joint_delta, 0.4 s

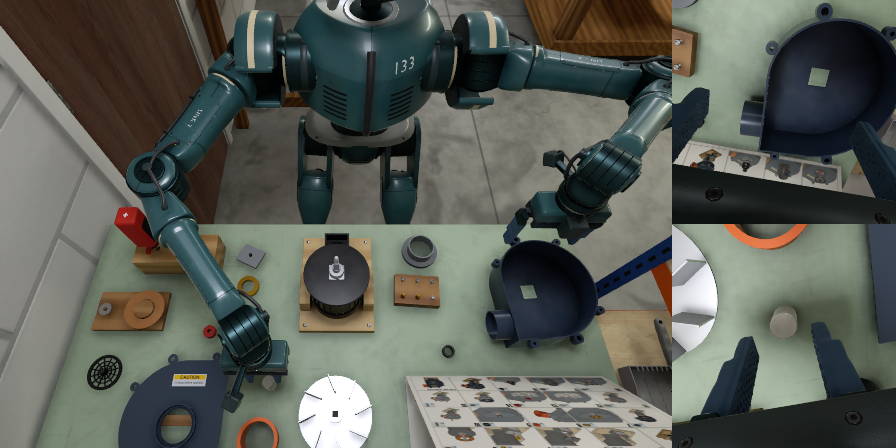R joints 83 30 -94 69 -99 73 -140, 605 -196 844, 17 0 -98, 1 -100 0, 42. L joints 106 75 -94 119 -81 98 -135, 371 329 992, 0 0 -100, 0 100 0, 110. Torso joints 354. Base. Camera 715 -49 1635, -50 -1 -87, -2 100 -1

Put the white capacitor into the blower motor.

R486493496486494485497500 B500500500
